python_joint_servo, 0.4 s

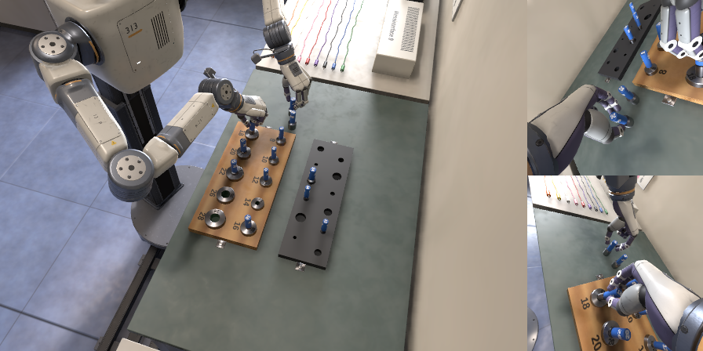R joints 70 18 -93 117 46 -59 42, 376 113 90, -3 4 -100, 45 89 2, 9, tips 15 34 124, 24 56 125, 6 60 125, -11 43 56, -22 42 51. L joints 1 76 -26 133 36 -54 46, 412 290 61, 0 0 -100, -97 22 0, 25, tips 15 -27 124, 23 -68 125, 6 -66 125, -10 -40 66, -21 -40 59. Torso joints 780. Camera 921 -539 1009, -35 46 -82, 80 61 0
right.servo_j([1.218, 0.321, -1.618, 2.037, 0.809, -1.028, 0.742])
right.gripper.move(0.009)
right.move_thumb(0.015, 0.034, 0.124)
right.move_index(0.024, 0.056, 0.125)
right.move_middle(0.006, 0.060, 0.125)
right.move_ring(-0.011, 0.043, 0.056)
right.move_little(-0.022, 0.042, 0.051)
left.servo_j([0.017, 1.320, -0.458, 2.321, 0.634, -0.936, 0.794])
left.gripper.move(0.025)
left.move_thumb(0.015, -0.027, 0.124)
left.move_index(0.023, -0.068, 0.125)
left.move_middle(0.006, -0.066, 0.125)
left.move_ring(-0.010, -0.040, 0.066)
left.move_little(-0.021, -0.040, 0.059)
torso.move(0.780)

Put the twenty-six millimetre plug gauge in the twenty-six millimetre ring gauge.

right.servo_j([1.209, 0.282, -1.646, 2.060, 0.710, -1.099, 0.789])
right.gripper.move(0.000)
right.move_thumb(0.017, 0.048, 0.119)
right.move_index(0.022, 0.049, 0.123)
right.move_middle(0.006, 0.054, 0.122)
right.move_little(-0.021, 0.041, 0.051)
left.servo_j([0.019, 1.318, -0.459, 2.323, 0.634, -0.940, 0.794])
left.gripper.move(0.014)
left.move_thumb(0.015, -0.033, 0.124)
left.move_index(0.023, -0.062, 0.125)
left.move_middle(0.006, -0.059, 0.125)
